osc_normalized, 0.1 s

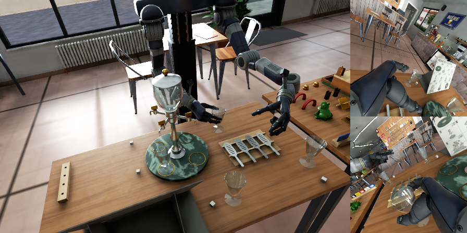R 475 -23 104, 32 87 -37, 94 -34 0, 80, tips 15 0 125, 24 94 126, 6 94 125, -10 40 66, -21 39 59. L 734 38 224, -3 -93 -37, -100 3 0, 96, tips 15 12 123, 24 -105 125, 6 -107 125, -10 -40 66, -21 -39 60. Base. Camera 1249 -420 765, -78 18 -61, 30 95 -10

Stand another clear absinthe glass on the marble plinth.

[0.000, 0.000, 0.000, 0.000, 0.000, 0.000, -0.53, 0.000, 0.013, 0.000, 0.000, -0.008, 0.000, 0.000, -0.010, 0.000, 0.000, 0.000, 0.000, 0.000, 0.000, 0.000, 0.000, 0.000, 0.000, 0.000, 0.000, 0.000, -1.00, 0.000, 0.000, 0.000, 0.000, 0.000, 0.000, 0.000, 0.000, 0.000, 0.000, 0.000, 0.000, 0.000, 0.000, 0.000, 0.000, 0.000, 0.000]
